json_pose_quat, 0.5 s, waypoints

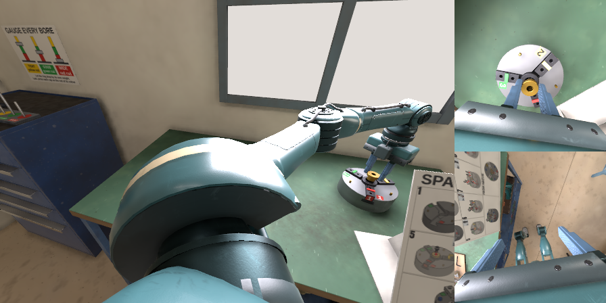R 475 -74 332, 0 0 -100, 0 -100 0, 110. L 604 448 98, 0 0 -100, 31 -95 0, 33. Base. Head 80 34. Camera 45 87 488, 15 82 -56, 98 -18 0
{"right": {"position": [0.475, -0.074, 0.332], "rotation": [0.000, -1.000, 0.000, 0.000], "gripper": 0.110}, "left": {"position": [0.604, 0.448, 0.098], "rotation": [0.001, -0.988, -0.155, -0.003], "gripper": 0.033}, "base": [0.000, 0.000, 0.000], "head": [1.391, 0.590]}

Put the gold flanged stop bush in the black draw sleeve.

{"left": {"position": [0.604, 0.449, 0.079], "gripper": 0.025}, "head": [1.389, 0.590]}
